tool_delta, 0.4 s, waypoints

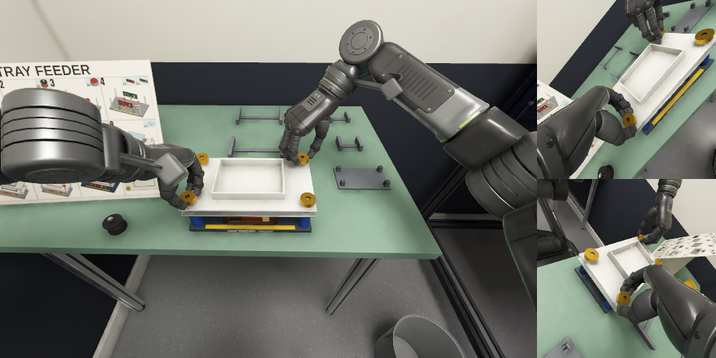R 77 319 379, 0 100 0, -92 0 -39, 23, tips 15 29 124, 24 66 126, 6 67 125, -10 42 57, -22 41 51. L -152 319 264, -1 100 0, -31 0 -95, 21, tips 16 -28 124, 24 -64 125, 6 -65 125, -10 -41 57, -22 -41 52. Base. Head 1 35. Camera 423, 0 72 69, 100 0 0

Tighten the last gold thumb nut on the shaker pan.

R501500500500499584485t501510497i499493498m500496499r499501500l500501500 L499500500500501584486t500490497i499506499m499505498r500498499l500500499 B500500500
